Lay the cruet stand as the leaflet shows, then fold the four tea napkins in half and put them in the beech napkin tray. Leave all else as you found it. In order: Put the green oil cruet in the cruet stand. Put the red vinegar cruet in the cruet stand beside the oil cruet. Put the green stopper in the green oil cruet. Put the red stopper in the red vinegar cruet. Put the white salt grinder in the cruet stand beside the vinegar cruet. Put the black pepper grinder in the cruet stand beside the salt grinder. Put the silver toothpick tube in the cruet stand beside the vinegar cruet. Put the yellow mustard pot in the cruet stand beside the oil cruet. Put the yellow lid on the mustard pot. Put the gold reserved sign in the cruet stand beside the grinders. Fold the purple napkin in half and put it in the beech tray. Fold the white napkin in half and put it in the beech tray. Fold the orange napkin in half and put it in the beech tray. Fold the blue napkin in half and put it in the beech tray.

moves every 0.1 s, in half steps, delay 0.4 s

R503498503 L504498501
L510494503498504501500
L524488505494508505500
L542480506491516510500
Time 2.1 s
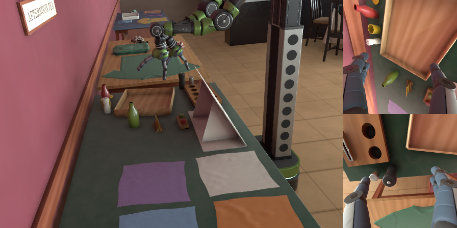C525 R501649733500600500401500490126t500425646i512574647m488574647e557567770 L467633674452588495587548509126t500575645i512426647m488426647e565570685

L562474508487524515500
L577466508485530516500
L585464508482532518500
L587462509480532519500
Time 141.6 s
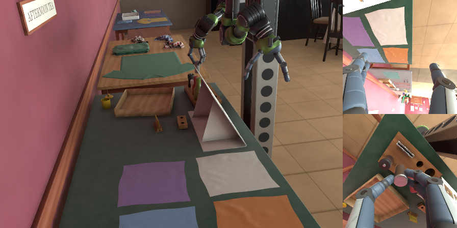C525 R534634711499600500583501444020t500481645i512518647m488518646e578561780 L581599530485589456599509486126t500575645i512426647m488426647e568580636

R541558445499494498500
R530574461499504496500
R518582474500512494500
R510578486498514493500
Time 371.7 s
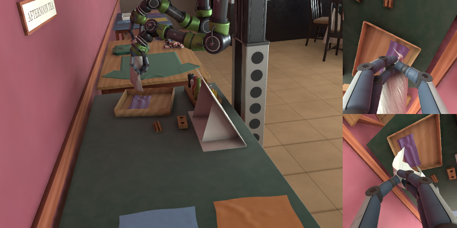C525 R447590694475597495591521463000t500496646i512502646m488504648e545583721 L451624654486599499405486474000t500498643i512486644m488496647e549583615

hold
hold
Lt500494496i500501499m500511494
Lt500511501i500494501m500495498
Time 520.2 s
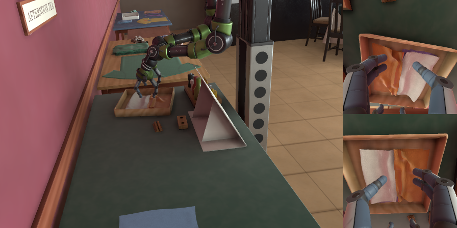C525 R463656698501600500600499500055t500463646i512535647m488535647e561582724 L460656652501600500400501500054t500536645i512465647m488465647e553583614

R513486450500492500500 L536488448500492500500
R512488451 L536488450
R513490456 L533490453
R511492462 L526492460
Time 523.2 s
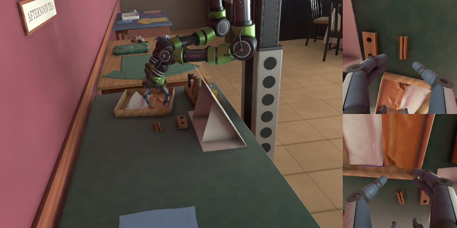C525 R471651653501600500600499509055t500463646i512535647m488535647e561582700 L475651607501600500400501491054t500536645i512465647m488465647e571582581

B498572500
B498572500
B499573500
B499573500
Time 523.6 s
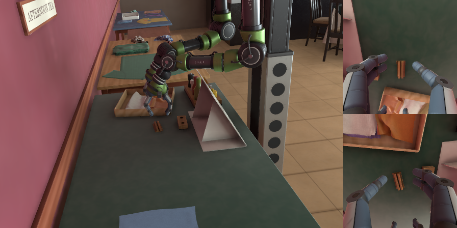C525 R473651626501600500600499509055t500463646i512535647m488535647e564582674 L478651580501600500400501491054t500536645i512465647m488465647e574582555

B499571500
B498569500
B499566500
B499563500
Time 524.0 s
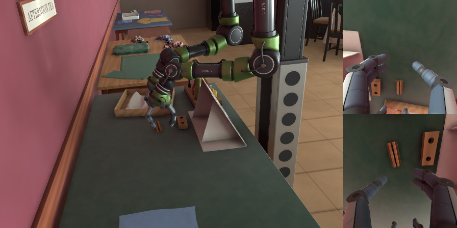C525 R477651593501600500600499509055t500463646i512535647m488535647e568582637 L482651546501600500400501491054t500536645i512465647m488465647e579582518

L503498503 B499559501
B498555501
B499550500
B499544500
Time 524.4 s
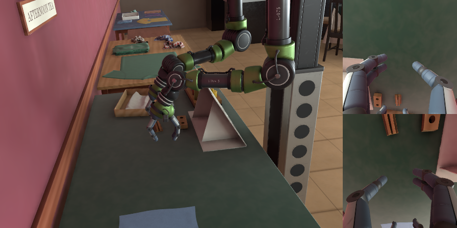C525 R480651565501600500600499509055t500463646i512535647m488535647e571582610 L485651518501600501400501491054t500536645i512465647m488465647e582582491

B500537500
B499531500
B499524500
B499517500
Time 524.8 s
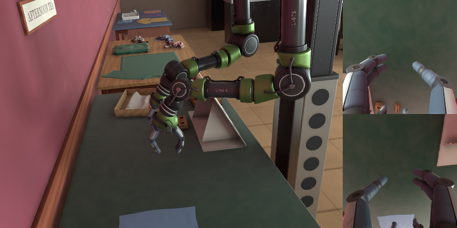C525 R483651544501600500600499509055t500463646i512535647m488535647e574582589 L487651497501600501400501491054t500536645i512465647m488465647e584582470

B500510500
B499505500
B493505500
B483509500
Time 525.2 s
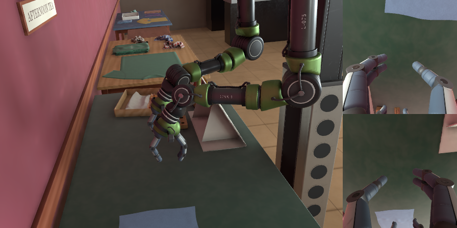C525 R484651534501600500600499509055t500463646i512535647m488535647e575582578 L488651487501600501400501491054t500536645i512465647m488465647e585582460

B471516500
B461521500
B453526500
B446530500
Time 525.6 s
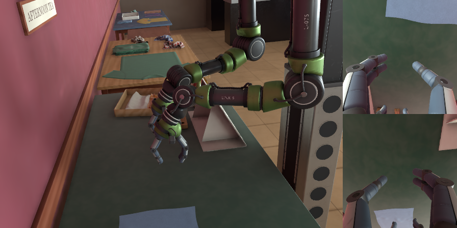C525 R485652532502600500600498509055t500463646i512535647m488535647e576582577 L489652486502600500400502491054t500536645i512465647m488465647e586582458

B442533500
R498500499 B440534500
B440534500
B441532500
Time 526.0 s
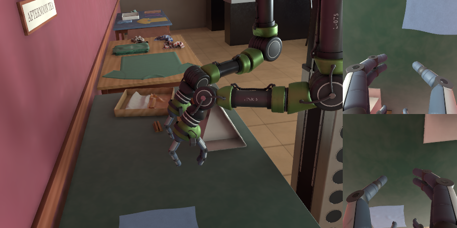C525 R507651523501600500600499509055t500463646i512535647m488535647e598582568 L511651477501600500400501491054t500536645i512465647m488465647e608582449

B445530500
B451527500
B459524499
B468518500
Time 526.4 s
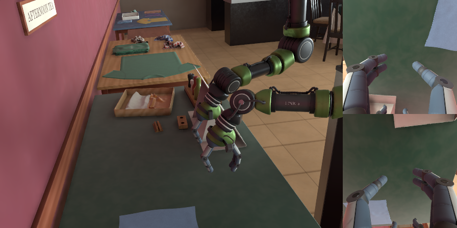C525 R532651512501600500600499509055t500463646i512535647m488535647e623582556 L536651465501600500400502491054t500536645i512465647m488465647e633582438

B478512500
B488506500
B497507500
B501515500
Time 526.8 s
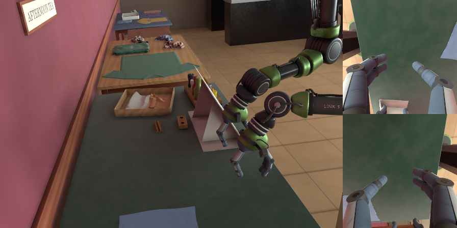C525 R550651504501600500600499509055t500463646i512535647m488535647e638582550 L554651458501600500400501491054t500536645i512465647m488465647e649582431

B501529500
B500543500
B499553500
B499559500
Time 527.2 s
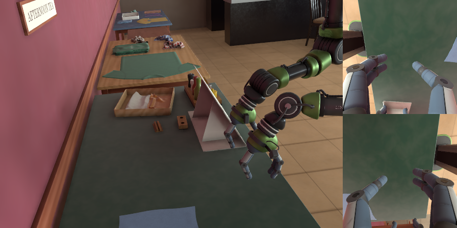C525 R554651501501600499600499509055t500463646i512535647m488535647e644582544 L558651455501600500400501491054t500536645i512465647m488465647e655582426

B500560500
B500558501
B500551500
B500541500
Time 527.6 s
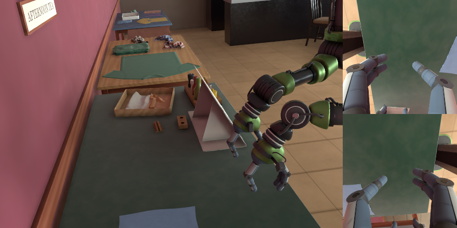C525 R555651484501600500600499509055t500463646i512535647m488535647e646582531 L559651437502600500400502491054t500536645i512465647m488465647e657582413

B501528500
B500514500
hold
hold
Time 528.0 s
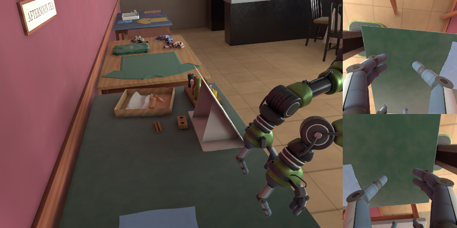C525 R558651458501600500600499509055t500463646i512535647m488535647e649582503 L562651412501600501400501491054t500536645i512465647m488465647e659582385

hold
hold
hold
hold
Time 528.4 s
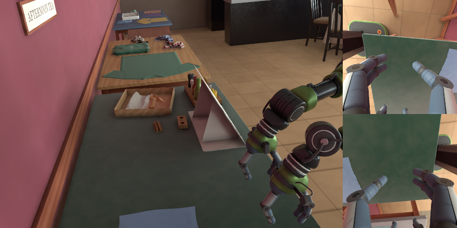C525 R558651455501600500600499509055t500463646i512535647m488535647e649582500 L562651409501600501400501491054t500536645i512465647m488465647e659582381

hold
hold
hold
hold
